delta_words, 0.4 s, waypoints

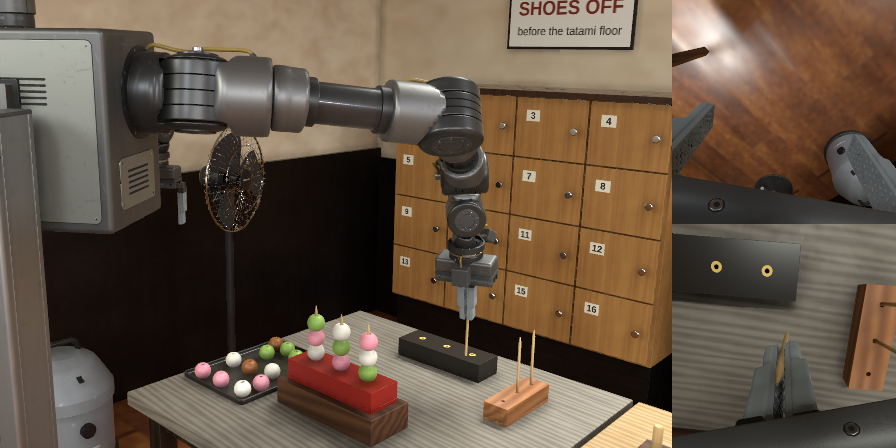R 262 497 1391, 9 98 16, 89 -1 -45, 4. L -410 381 1693, 0 100 0, -99 0 15, 110. Camera 658, 0 23 97, 100 -1 0

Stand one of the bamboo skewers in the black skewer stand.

R left 58 down 4 away 145 tipaway 1 close 4 L up 1 tipaway 0
